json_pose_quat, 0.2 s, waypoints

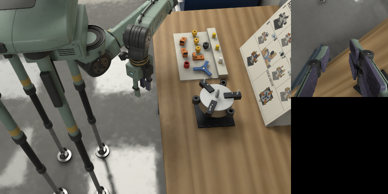R 405 -134 134, 0 0 -100, 67 74 0, 35. Base. Camera 409 -854 1009, 1 61 -79, 100 -6 -4
{"arm": {"position": [0.405, -0.134, 0.134], "rotation": [0.001, 0.358, 0.934, -0.002], "gripper": 0.035}, "base": [0.000, 0.000, 0.000]}

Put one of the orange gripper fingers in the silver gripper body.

{"arm": {"position": [0.463, -0.049, 0.134], "rotation": [0.001, 0.466, 0.885, -0.001]}}
